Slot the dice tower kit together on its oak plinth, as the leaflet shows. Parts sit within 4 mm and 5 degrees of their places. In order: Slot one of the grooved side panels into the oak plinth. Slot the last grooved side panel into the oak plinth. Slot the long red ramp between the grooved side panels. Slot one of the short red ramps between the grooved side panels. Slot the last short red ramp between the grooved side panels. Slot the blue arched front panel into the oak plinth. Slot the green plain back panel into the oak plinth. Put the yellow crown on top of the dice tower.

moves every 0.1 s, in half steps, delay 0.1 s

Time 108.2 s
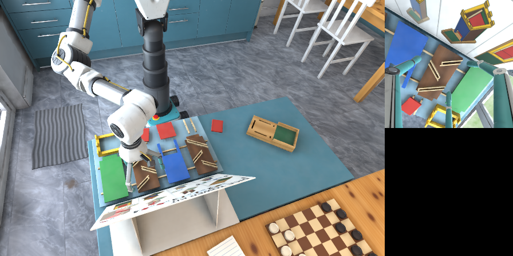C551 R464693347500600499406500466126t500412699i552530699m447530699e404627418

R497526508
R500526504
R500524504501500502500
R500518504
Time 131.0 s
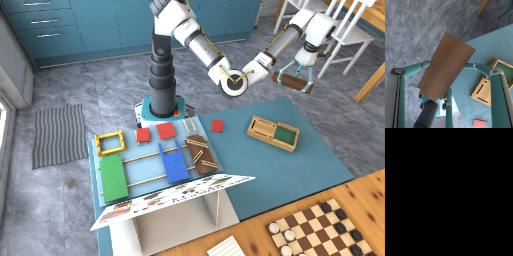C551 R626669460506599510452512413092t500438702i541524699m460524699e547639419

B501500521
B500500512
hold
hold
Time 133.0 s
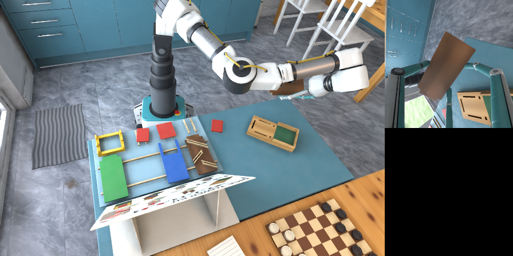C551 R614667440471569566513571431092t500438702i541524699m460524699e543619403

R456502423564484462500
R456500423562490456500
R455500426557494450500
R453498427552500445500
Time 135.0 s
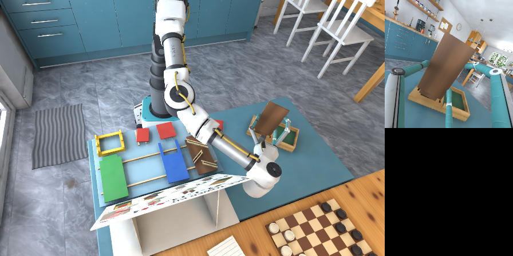C551 R591672397540503592591508460091t500438702i541523699m460524699e497634388

R495510504
hold
hold
hold
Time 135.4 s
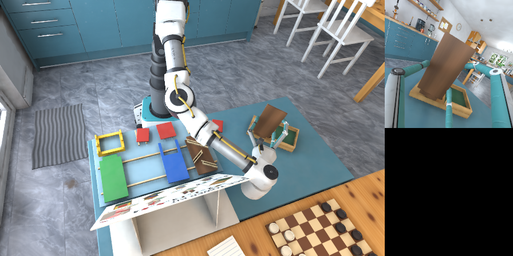C551 R591674397540503592591508460091t500438702i541523699m460524699e498637389

R495494504
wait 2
R498494510
R500496515497498499500
R503496518
R506498519497496499500
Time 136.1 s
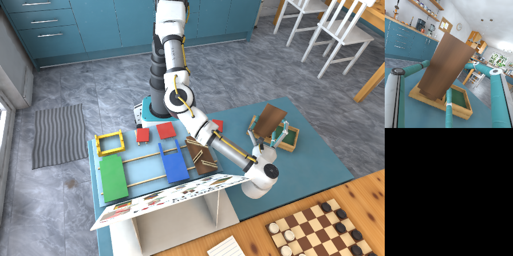C551 R591674398539503592592507461091t500438702i541523699m460524699e497637389

R506496519
R506496519498496501500
R504494520
R503496518498498501500
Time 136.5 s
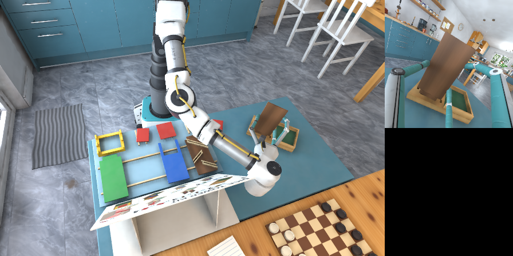C551 R592674401537504593592507462091t500438702i541523699m460524699e498637389

R502500514
R499504509
R501504506
R500504504497500499500
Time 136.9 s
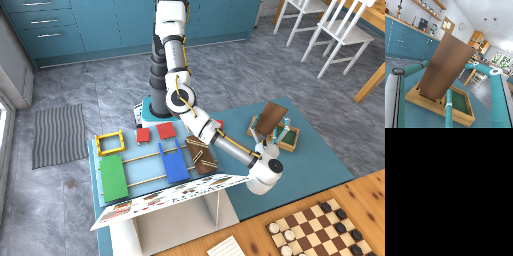C551 R593675402537504593593507463091t500438702i541523699m460524699e499638390

R497500503496500495500
R492500506494500492500
R490498507495500489500
R489498509495500489500
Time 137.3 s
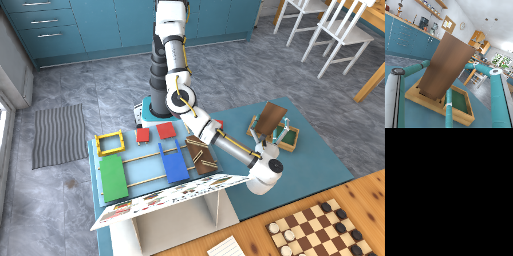C551 R593676402537505593593503463091t500438702i541523699m460524699e498638390

R491498508
R492498506498500494500
hold
hold
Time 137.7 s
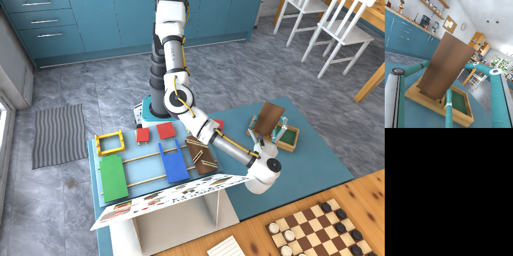C551 R592676403537505593593500463091t500438702i541523699m460524699e497639390

hold
R495502504
R494508507
R496512506
R496514506
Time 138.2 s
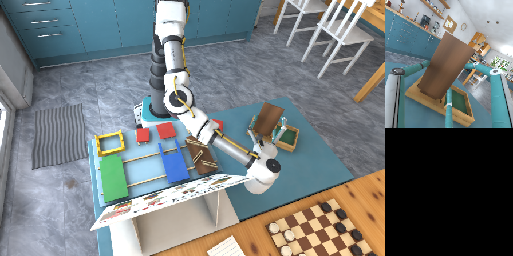C551 R592677403537505593593499463091t500438702i541523699m461524699e497639390

R496510506
hold
hold
R495498504
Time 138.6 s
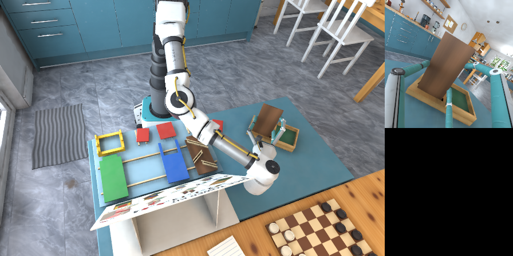C551 R592679403537505593593499463091t500438702i542523699m461524699e498640391

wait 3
Rt500489501i513507500m487507500
Rt500488500i520511499m480511499
Rt500486500i522514498m477513499
Rt500488499i507505499m487508498
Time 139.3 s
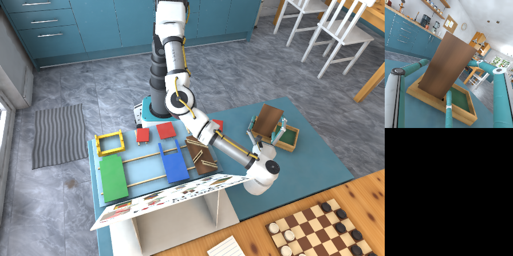C551 R592679404537505593593499463122t500426702i560533698m449530699e498640391

Rt500497500i493496501m492506499
Rt500502500i488493501m497503499
Ri491495501m501501500
Rm504499500
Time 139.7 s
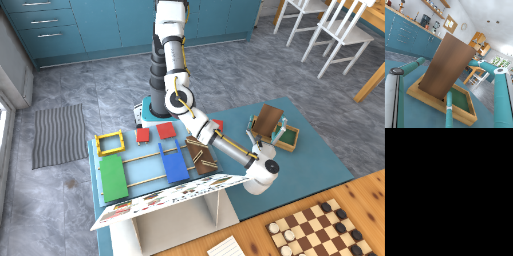C551 R592679403537505593593499463117t500424702i551529699m450531698e498640391

Ri498499500m506497501
Rm507495501
Rt500498500m502497501
Rt500495498i500501500m497499500
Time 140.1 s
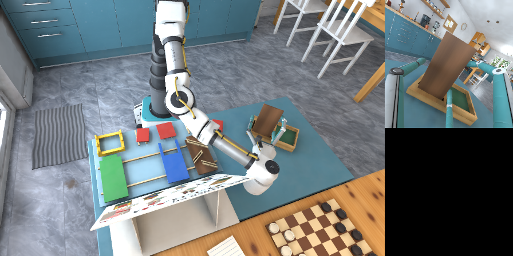C551 R592679403537505593593499463110t500424702i550528699m457527699e498641391

Rm494501500
Rt500497499m492502499
Rm495501499
Rt500499500m499500500
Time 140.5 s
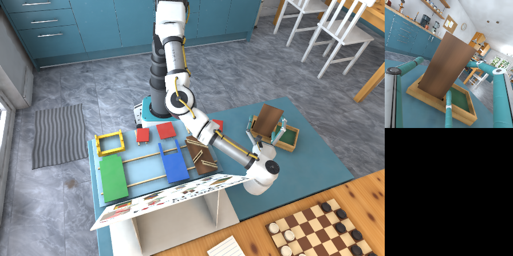C551 R592679403537505593593499463118t500418701i549529699m450528699e498641391

R495496504m502500501
Rm503500501
Rm504500501
Rm501500500
hold
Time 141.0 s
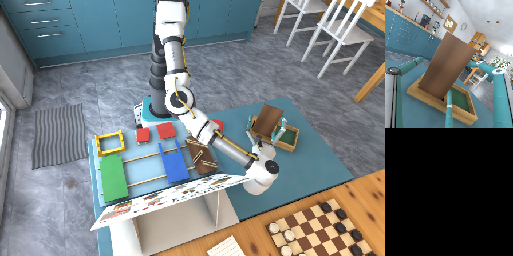C551 R592679404537505593593499463117t500418701i549529699m453529699e498640391

Rm499500499
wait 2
R499492498
R501488493m499499500
R497474482t500499500
R492456471t500498499
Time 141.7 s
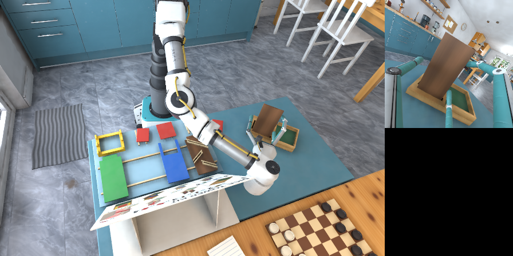C551 R592678402537505593593499463117t500418701i549529699m452528699e499640391

R486418467498500501500t500498499i501500500
R486380473499500503500t500498499e476450474
R488346488497500508500e455446471
R493326503495500513500e451456477
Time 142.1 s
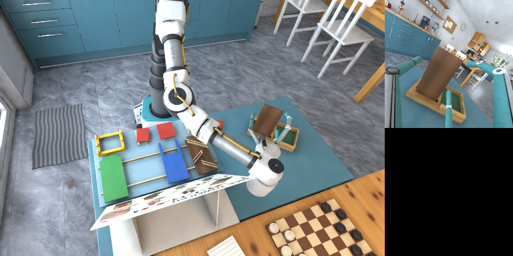C551 R591664397537506593593501463119t500415699i550528699m452528699e495633387

R498316510495500518500e463458481
R503316512495500519500e481448480
R507316510495500519500e498436479
R509318511495500519500e510422478
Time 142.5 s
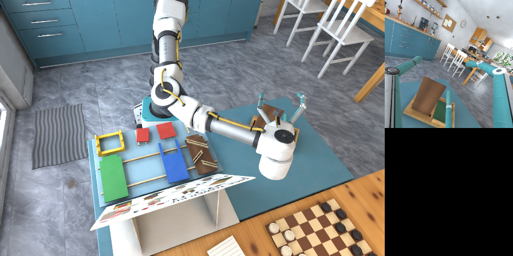C551 R592637398536513592592509462119t500415699i550528699m452528699e489625383

R513326514493502525500e519412479
R514348518490502533500
R515406524487506547500
R517466530484510559500
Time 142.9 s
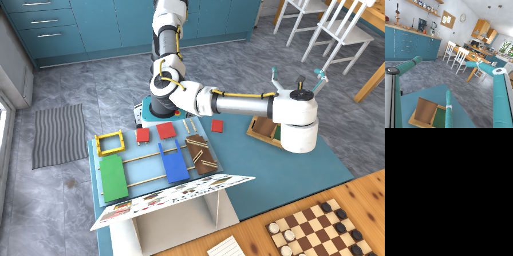C551 R594614400534523591589522461119t500415699i550528699m452528699e491612381

R511516530481514567500
R504540529478518570500
R491550525475524569500
R479552522475528569500
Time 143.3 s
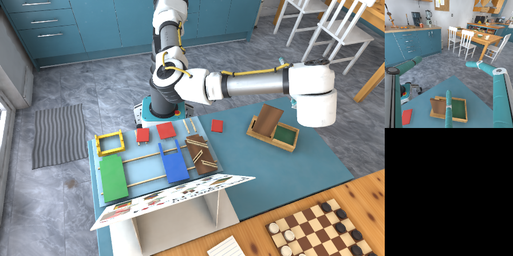C551 R595619403529544585573547450119t500415699i550528699m452528699e492607380

R467554514476532567500e484502498
R457554507476534565500
R447554499475538563500
R438552492474542561500
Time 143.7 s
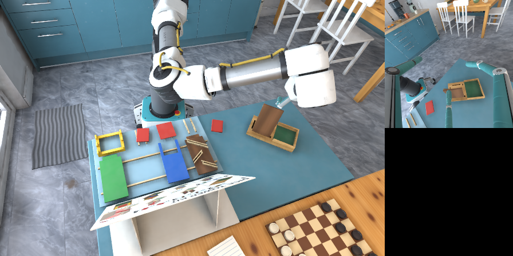C551 R590629404524564573543561433119t500415699i550528699m452528699e489609380

R428552485475546559500
R419552478474548557500
R409556471475552554500
R400558465474554550500e441540510
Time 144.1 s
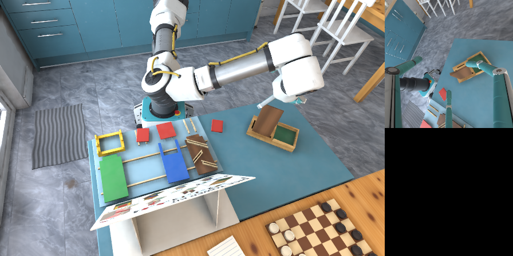C551 R580638401519577560510560420119t500415699i550528699m452528699e484613380

R395562458473556549500e424528511
R392564451471558545500e420522512
R387574444472560542500e412526518
R381584440471562539500e404534526
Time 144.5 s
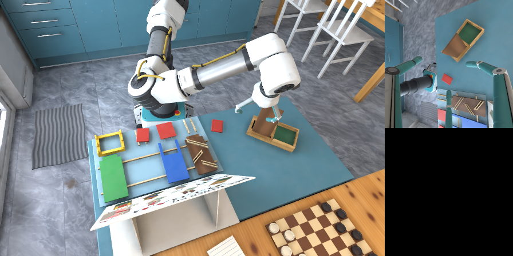C551 R562650392513590542466544417119t500415699i550528699m452528699e470620383

R372588440471564534500e395538534
R368586441470564532500
R368584446471566528500
R370582451469566524500
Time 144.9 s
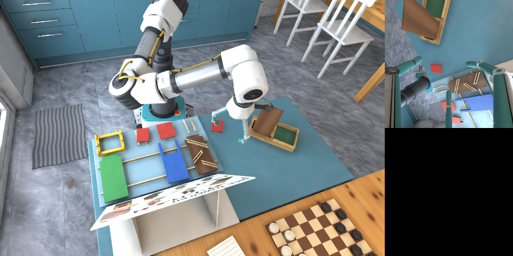C551 R542665381507597525433523429119t500415699i550528699m452528699e454627389

R373584457467568521500
R377584462469566518500
R389584465471558514500
R409584471476548510500e431540562
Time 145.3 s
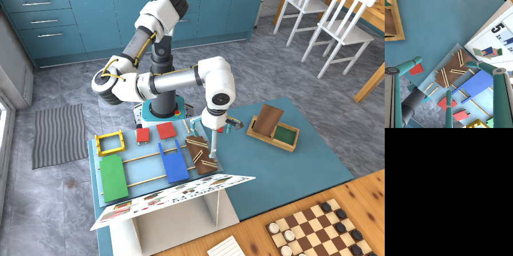C551 R523678373503600507411506455119t500415699i550528699m452528699e437632399

R439578480483532507500e455534548
R467570490e477530532
R488548497e489514516
hold
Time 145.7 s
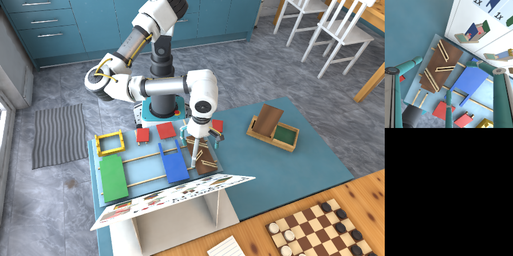C551 R515690370500600500405500467119t500415699i550528699m452528699e431637405

hold
R501502502
hold
hold
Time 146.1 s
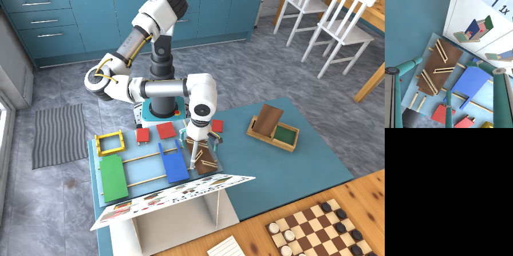C551 R515691370500600500405500468119t500415699i550528699m452528699e431637406

hold
hold
R501498502
R503498501
R504498500
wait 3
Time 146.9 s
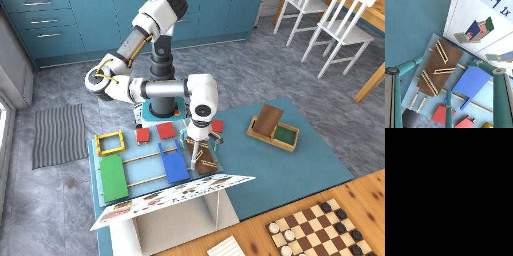C551 R516692370500600500405500468119t500415699i550528699m452528699e432637405

Rt500498500i502502500m496503500
hold
Rt500498500
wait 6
R504508494
R510518487499498498500
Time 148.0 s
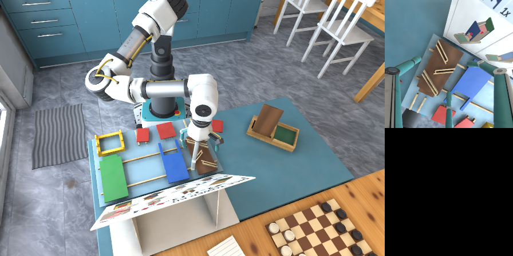C551 R516692370500600500405500468126t500412699i552530699m448530699e432637405

R511526484
R510530489
R507528495500498500500
R504528498
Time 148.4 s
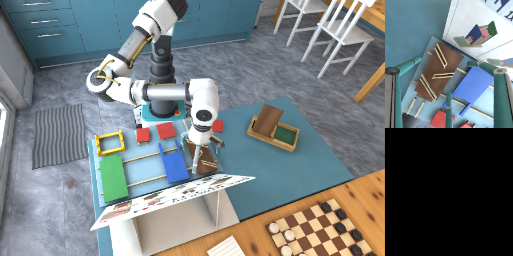C551 R517696367501600500406501467126t500412699i552530699m448530699e433638405

R503520501
hold
hold
hold
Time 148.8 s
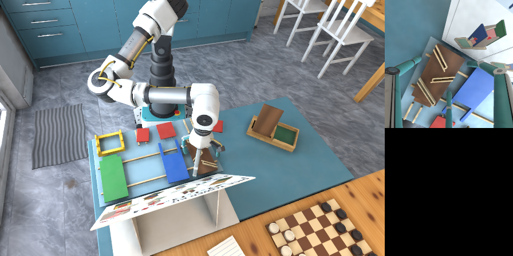C551 R518699367500600500406500466126t500412699i552530699m448530699e434638405

hold
Rt500511500i489493500m511493500
Rt500524504
Rt500527504
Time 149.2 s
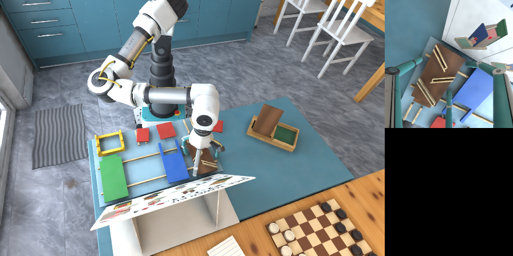C551 R518699367501600500406500466104t500425701i543525699m457525699e434638405

Rt500527502
Rt500527500i499499501m501499501
Rt500527499i498495501m501495501
Rt500527499i497488501m502489501
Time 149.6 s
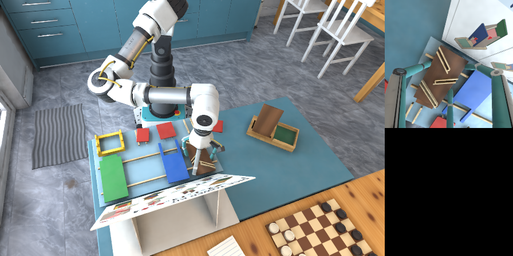C551 R518699367501600500406500466094t500443703i542531700m458531700e434638405

Rt500527498i495480500m503481500
Ri493476498m505476498
Ri491474497m508475497
hold
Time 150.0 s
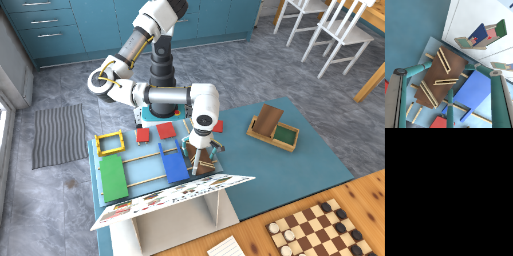C551 R518699367500600500406500466093t500441703i541528700m459527700e434638405

hold
R500480500
R500462500
R500444500
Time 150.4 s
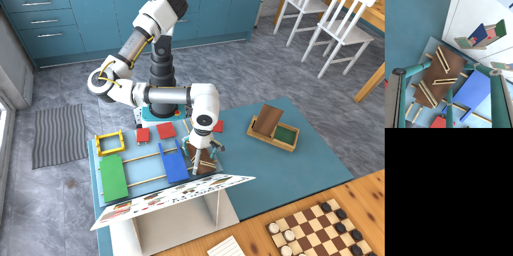C551 R518698367500600500406500466092t500440703i541527700m459526700e434638405

R500436500e507486486
R499436503e506480484
R499442503
R499458503
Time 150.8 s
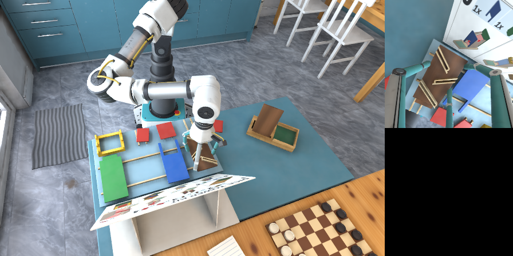C551 R518689367501600500406501466092t500440703i541527700m459526700e434637403

hold
hold
hold
hold
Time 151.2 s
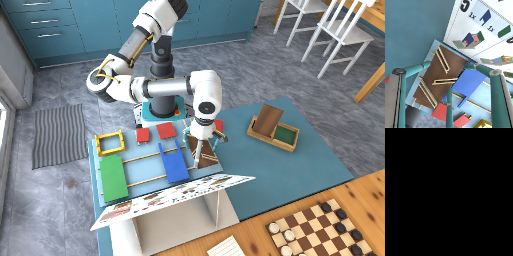C551 R518685367501600500406500466092t500440703i541527700m459526700e435635402

hold
R517482508499494494500
R537466515498488486500
R564444527496480476500
R585430535496472469500
